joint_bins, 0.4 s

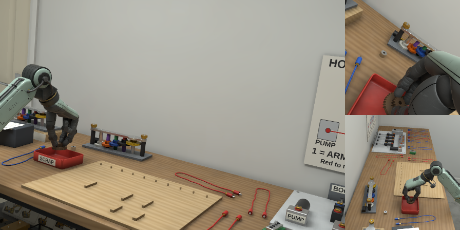R joints 9 8 125 3 -96 -4, 572 -45 76, 0 0 -100, 100 -5 0, 14, tips 20 40 148, 30 74 149, 7 72 149, -13 52 68. Torso joints 642. Base. Camera -389 -1023 439, 86 48 -17, 50 -86 12

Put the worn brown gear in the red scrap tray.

128 119 116 127 149 128 1 128 128 128 128 128 128 128 128 128 128 128 128 128 128 128 128
